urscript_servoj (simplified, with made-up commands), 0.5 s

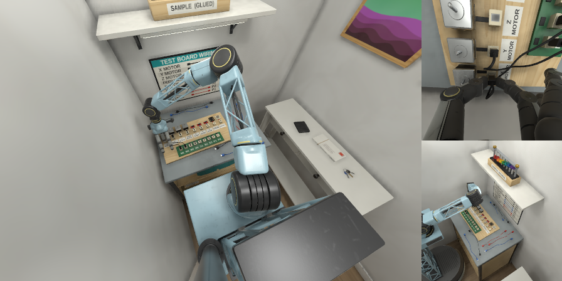R joints 17 68 60 103 -67 57 -110, 647 284 60, -6 4 -100, -100 -4 6, 9, tips 0 -17 175, 30 112 167, 0 15 177, -30 112 167. Torso joints 614. Base. Camera 5 178 901, 50 -20 -84, -37 -93 0
servoj([0.2937, 1.1867, 1.0508, 1.7963, -1.1680, 0.9870, -1.9206])
rq_move(240)
set_thumb([0.000, -0.017, 0.175])
set_index([0.030, 0.112, 0.167])
set_middle([0.000, 0.015, 0.177])
set_ring([-0.030, 0.112, 0.167])
set_torso([0.614])
set_base([0.000, 0.000, 0.0000])

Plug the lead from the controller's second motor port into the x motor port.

servoj([0.3040, 1.1763, 1.0550, 1.8066, -1.1637, 0.9867, -1.9234])
rq_move(219)
set_thumb([0.000, -0.023, 0.176])
set_index([0.030, 0.126, 0.157])
set_middle([0.000, 0.022, 0.178])
set_ring([-0.030, 0.124, 0.157])
set_base([0.000, 0.000, -0.0001])
